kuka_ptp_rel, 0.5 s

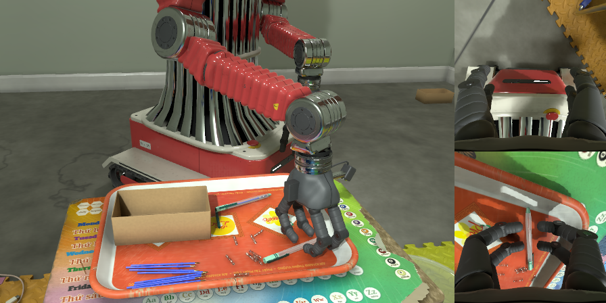R joints 31 15 1 70 13 -76 17, 537 -387 254, 8 -4 -100, 91 -39 9, 20, tips 18 -18 130, 18 18 130, -18 18 131, -18 -18 130. L joints 10 -5 -37 92 -10 -87 127, 326 -9 266, -1 0 -100, 0 -100 0, 126, tips 18 74 147, 18 -74 147, -18 -74 147, -18 74 147. Torso joints 139. Camera 757 -922 703, -54 72 -43, 79 61 1

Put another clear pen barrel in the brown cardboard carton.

R: PTP_REL {A1 0.22, A2 -0.17, A3 -0.13, A4 -1.08, A5 -0.12, A6 0.88, A7 -0.07}
R: GRIP(4.6)
R: SET_thumb({thumb_x 0.0, thumb_y 4.9, thumb_z 1.0})
R: SET_index({index_x 0.0, index_y -8.3, index_z 0.0})
R: SET_middle({middle_x 0.0, middle_y -7.6, middle_z 0.0})
R: SET_ring({ring_x 0.0, ring_y 7.3, ring_z 0.0})
